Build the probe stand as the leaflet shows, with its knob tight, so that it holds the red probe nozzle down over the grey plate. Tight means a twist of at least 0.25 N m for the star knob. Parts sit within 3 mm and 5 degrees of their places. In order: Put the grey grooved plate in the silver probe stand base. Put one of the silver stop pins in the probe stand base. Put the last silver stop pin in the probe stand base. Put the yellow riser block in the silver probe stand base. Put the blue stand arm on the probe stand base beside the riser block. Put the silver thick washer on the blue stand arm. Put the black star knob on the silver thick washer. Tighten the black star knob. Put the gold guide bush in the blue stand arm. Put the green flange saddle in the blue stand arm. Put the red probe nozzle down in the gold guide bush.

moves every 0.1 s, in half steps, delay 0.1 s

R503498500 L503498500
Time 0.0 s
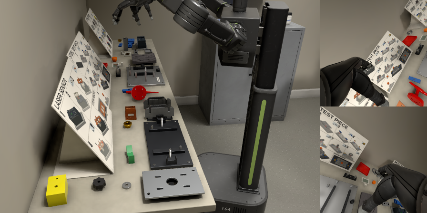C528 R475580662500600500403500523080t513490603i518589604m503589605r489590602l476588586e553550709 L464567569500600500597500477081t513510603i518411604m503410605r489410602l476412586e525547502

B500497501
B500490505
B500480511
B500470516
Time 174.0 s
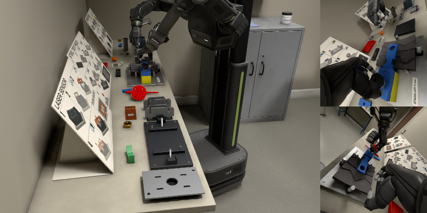C528 R466626678499600501492500400020t513517590i514562592m505537562r492534556l482533550e496577769 L480633622500600501584500446028t512488605i513433605m505462559r492467554l482467548e541534580

Lt501487498i501513499
Lt497489498i502511498
Lt496489498i503511498
Lt495489498i505512498
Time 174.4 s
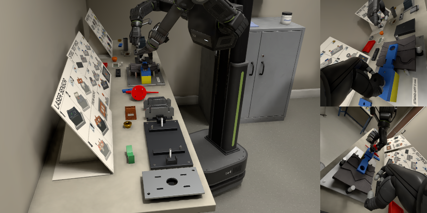C528 R466626678499600501492501400020t513517590i514562592m505537562r492534556l482533550e496577769 L480633622500600501584500446021t514483604i512437605m505462559r492467554l482467548e541534580

Lt494488498i506512498
Lt494487498i507513497
Lt494485499i506514498
Lt495484499i504514498
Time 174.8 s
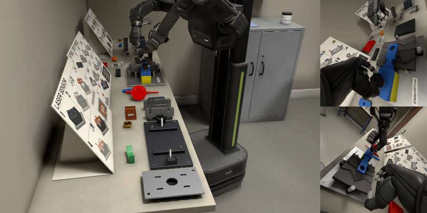C528 R466626678499600501492501400020t513517590i514562592m505537562r492534556l482533550e496577769 L480633622500600501584500446020t507483604i519438605m505462559r492467554l482467548e541534580

Li502514498
Lt500485499
Lt496499500i504501500
Lt495502500i504497500
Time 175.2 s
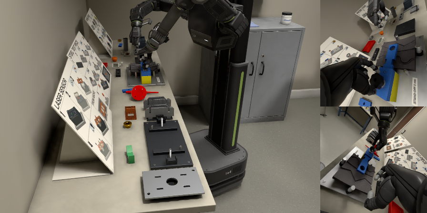C528 R466626678499600501492500400020t513517590i514562592m505537562r492534556l482533550e496577769 L480633622500600501584500446012t497478604i529444605m505462559r492467554l482467548e541534580

Lt497503500i502496500
Lt505506500i496493500
Lt514508500i487491500
Lt519508500i482493500
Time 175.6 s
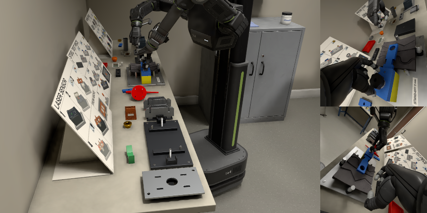C528 R466626678499600501492501400020t513517590i514562592m505537562r492534556l482533550e496577769 L479633622500600501584500446017t494481604i530440605m505462559r492467554l482467548e541534580

L503500500t516504499i485497499
Lt509497499i492504499
Lt504490499i498510499
Lt501487499i501513499
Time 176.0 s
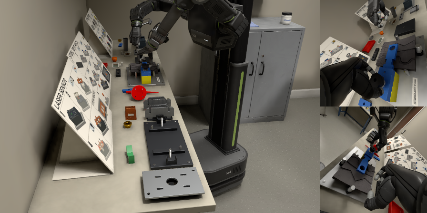C528 R466626678499600501492500400020t513517590i514562592m505537562r492534556l482533550e496577769 L479633622500600501584500446025t514486604i512435605m505462559r492467554l482467548e541535580

Lt498488498
Lt497489498i503512498
Lt496488498i504512498
Lt494488498i505512498
Lt493487498i505513497
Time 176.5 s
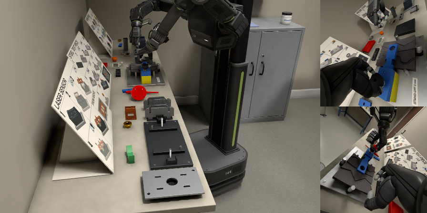C528 R466626678499600501492500400020t513517590i514562592m505537562r492534556l482533550e496577769 L479633622500600501584500446022t512484604i515437605m505462559r492467554l482467548e541535580

Lt493485498i505513497
Lt494484498i505514497
Lt496483499i503514498
Li501514498
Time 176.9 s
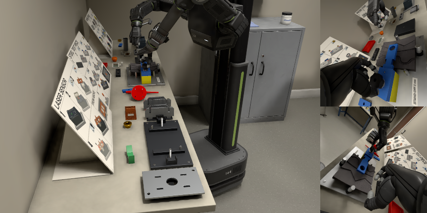C528 R466626678499600501492500400020t513517590i514562592m505537562r492534556l482533550e496577769 L480633622500600501584500446017t501481604i525440605m505462559r492467554l482467548e541535580

Lt495497500i504502500
Lt495500500i504499500
Lt496502500i504497500
Lt502504500i499494500
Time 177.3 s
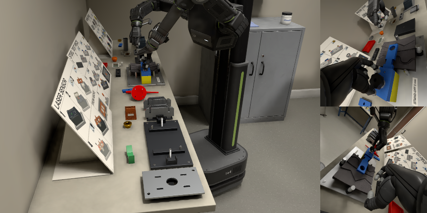C528 R466626678499600501492501400020t513517590i514562592m505537562r492534556l482533550e496577769 L479633622500600501584500446015t494480604i530442605m505462559r492467554l482467548e541535580

Lt510507500i490492500
Lt518508500i483492500
Lt518506500i482495500
Lt512500499i489501499
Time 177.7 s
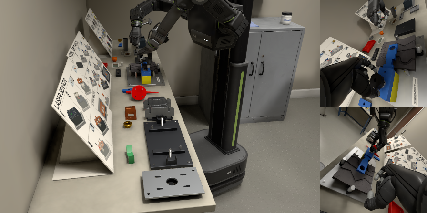C528 R466626678499600501492501400020t513517590i514562592m505537562r492534556l482533550e496577769 L479633622500600501584500446025t506486605i519434606m505462559r492467554l482467548e541535580

Lt505493499i496508499
Lt501487498i500513498
Lt498488498i502512498
Lt497489498
Lt496489498i503511498
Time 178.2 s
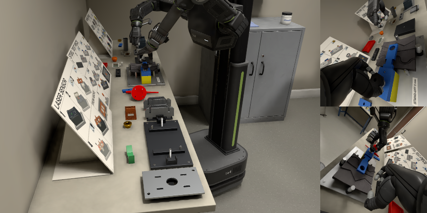C528 R466626678499600501492501400020t513517590i514562592m505537562r492534556l482533550e496577769 L479633622500600501584500446022t514484604i512437605m505462559r492467554l482467548e541535580

Lt495488498i504511498
Lt494487498i506512498
Lt494486498i507513498
Lt494485499i506514498
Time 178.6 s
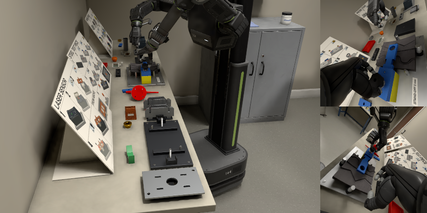C528 R466626678499600501492500400020t513517590i514562592m505537562r492534556l482533550e496577769 L480633622500600501584500446021t509484604i516438605m505462559r492467554l482467548e541535580

Lt496484499i504514498
Lt498484499i501514498
Lt495495500i504503500
Lt495498500i504500500
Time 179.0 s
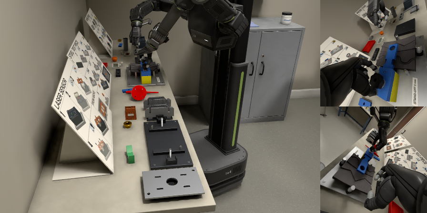C528 R466626678499600501492501400020t513517590i514562592m505537562r492534556l482533550e496577769 L479633622500600501584500446016t499481604i526442605m505462559r492467554l482467548e541534580

Lt496501500i504497500
Lt499503500i501496500
Lt507506500i494492500
Lt515508500i485492500
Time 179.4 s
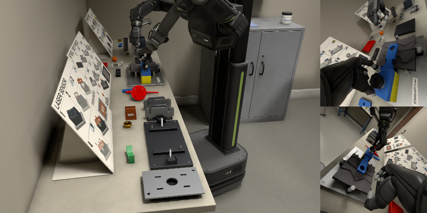C528 R466626678499600501492501400020t513517590i514562592m505537562r492534556l482533550e496577769 L479633622500600501584500446016t493480604i531441605m505462559r492467554l482467548e541535580

Lt519507500i481493500
Lt515503499i486498499
Lt508496499i493505499
Lt503489499i500512499
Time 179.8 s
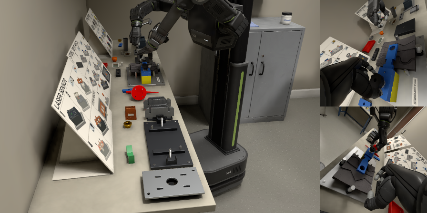C528 R466626678499600501492500400020t513517590i514562592m505537562r492534556l482533550e496577769 L479633622500600501584500446027t512487605i513433605m505462559r492467554l482467548e541535580

Lt501487498i502514498
Lt498489498
Lt497489498i503511498
Lt495489498i504511498
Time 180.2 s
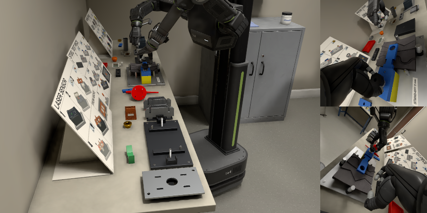C528 R466626678499600501492501400020t513517590i514562592m505537562r492534556l482533550e496577769 L479633622500600501584500446022t514484604i512437605m505462559r492467554l482467548e541535580

Lt494488498i506512498
Lt493486499i506512498
Lt494485499i506513498
Lt495484499i504514498
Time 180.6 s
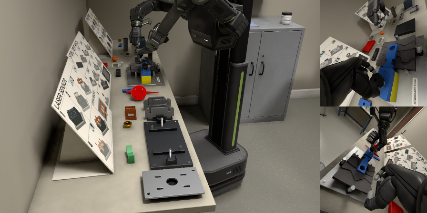C528 R466626678499600501492500400020t513517590i514562592m505537562r492534556l482533550e496577769 L479633622500600501584500446021t507483604i519438605m505462559r492467554l482467548e541535580

Lt497484499i502514498
Lt500485499i500513498
Lt496498500i504501500
Lt496501499i505498499
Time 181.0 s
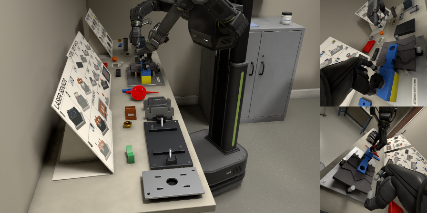C528 R466626678499600501492500400020t513517590i514562592m505537562r492534556l482533550e496577769 L480633622500600501584500446013t497479605i527443606m505462559r492467554l482467548e541534580

Lt497502500i504496500
Lt503505500i497493500
Lt512508500i489491500
Lt518508500i482493500
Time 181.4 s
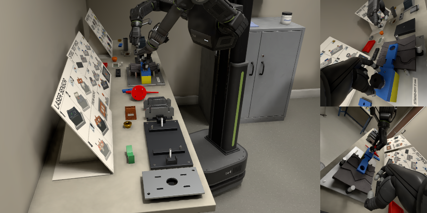C528 R466626678499600501492501400020t513517590i514562592m505537562r492534556l482533550e496577769 L479633622500600501584500446016t494480604i532441605m505462559r492467554l482467548e541535580

Lt517505499i484497499
Lt511499499i490503499
Lt505491499i497509499
Lt501487498i500513499
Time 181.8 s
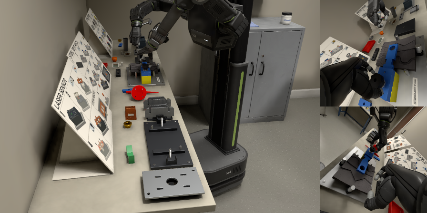C528 R466626678499600501492500400020t513517590i514562592m505537562r492534556l482533550e496577769 L479633622500600501584500446027t512487604i514433605m505462559r492467554l482467548e541535580

Lt498488498i502512499
Lt497489498
Lt496488498i504511498
Lt495488498i505512498
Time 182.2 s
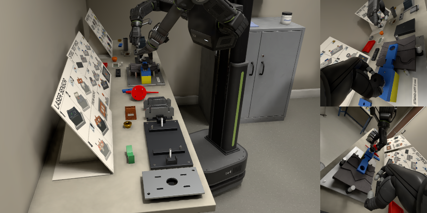C528 R466626678499600501492500400020t513517590i514562592m505537562r492534556l482533550e496577769 L479633622500600501584500446022t513484604i512437605m505462559r492467554l482467548e541535580

Lt493486498i506512497
Lt493485498i506513497
Lt494484499i505514498
Lt496483499i503514498
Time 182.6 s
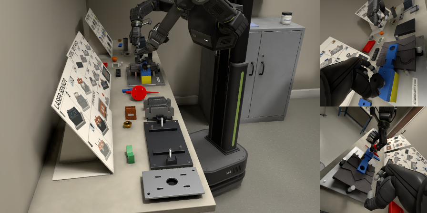C528 R466626678499600501492500400020t513517590i514562592m505537562r492534556l482533550e496577769 L480633622500600501584500446020t504483604i522439605m505462559r492467554l482467548e541535580

Li501514498
Lt495496500i504503500
Lt495499500i504499500
Lt495501500i503497500
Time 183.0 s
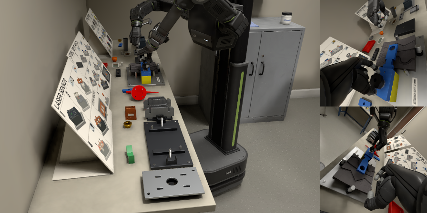C528 R466626678499600501492500400020t513517590i514562592m505537562r492534556l482533550e496577769 L480633622500600501584500446014t496479605i529443605m505462559r492467554l482467548e541534580

Lt500503500i500495500
Lt508506500i492492500
Lt517508500i485492500
Lt519507500i482494500
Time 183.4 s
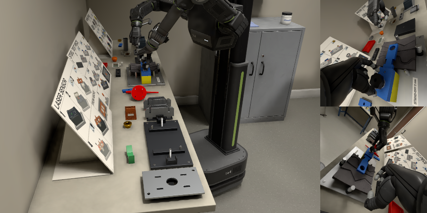C528 R466626678499600501492501400020t513517590i514562592m505537562r492534556l482533550e496577769 L479633622500600501584500446021t498483605i527437606m505462559r492467554l482467548e541535580

Lt514502499i488500499
Lt506494499i494507499
Lt502488498i499512498
Lt501487498i501513499
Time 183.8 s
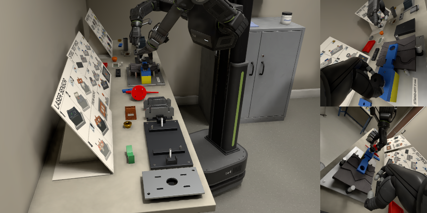C528 R466626678499600501492500400020t513517590i514562592m505537562r492534556l482533550e496577769 L479633622500600501584500446023t514485604i512436605m505462559r492467554l482467548e541535580

Lt498489498
Lt496489498i503511498
Lt495488498i505511498
Lt493487498i506512497
Lt493486498i506512497
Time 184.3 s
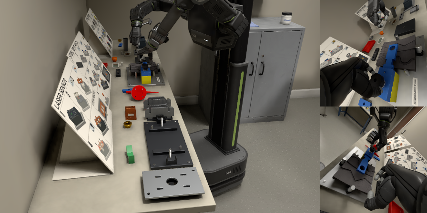C528 R466626678499600501492500400020t513517590i514562592m505537562r492534556l482533550e496577769 L479633622500600501584500446021t511484604i515438605m505462559r492467554l482467548e541535580

Lt494485499i506513498
Lt495484499i504514498
Lt497484499i502514498
Lt500484499i500513498
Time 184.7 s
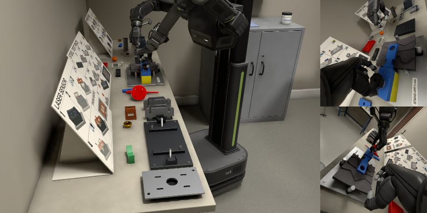C528 R466626678499600501492501400020t513517590i514562592m505537562r492534556l482533550e496577769 L480633622500600501584500446016t500480605i526442605m505462559r492467554l482467548e541535580

Lt496498500i505500500
Lt495501500i504497500
Lt498503500i502495500
Lt505506500i495493500
